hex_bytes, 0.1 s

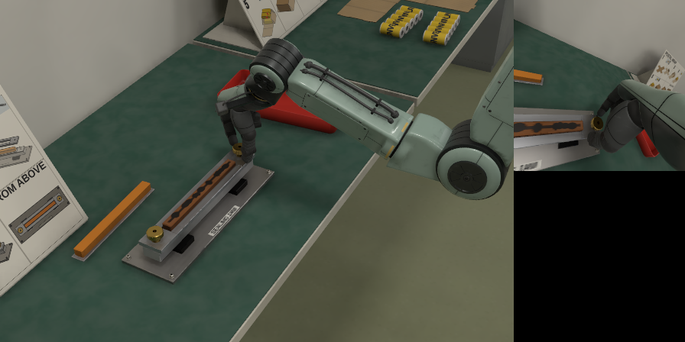R -61 815 1142, 0 100 0, -44 0 90, 23, tips 20 27 148, 20 86 150, 8 52 89, -13 48 80. Camera 1737, -2 61 79, 100 4 0

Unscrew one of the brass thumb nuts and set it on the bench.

8088018087F87F28FFCC6800800800800800800800800800800800800
